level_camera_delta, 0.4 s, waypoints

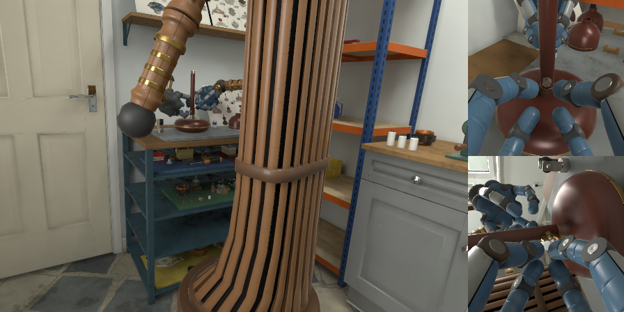R -186 116 1627, -38 38 -85, 74 67 -3, 14, tips 0 -17 179, 17 1 179, 0 17 179, -17 0 179. L -250 129 1488, 39 29 87, 73 -68 -10, 29, tips 0 24 179, 25 0 179, 0 -24 179, -24 0 179. Base. Camera 1123, 1 24 97, 100 -6 0

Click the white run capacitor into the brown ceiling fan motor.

R500500500500500500501t500499501i500500500m500500500r500500500 L497497495500500500499t500499500i501500499m501500499r500500500 B500500500
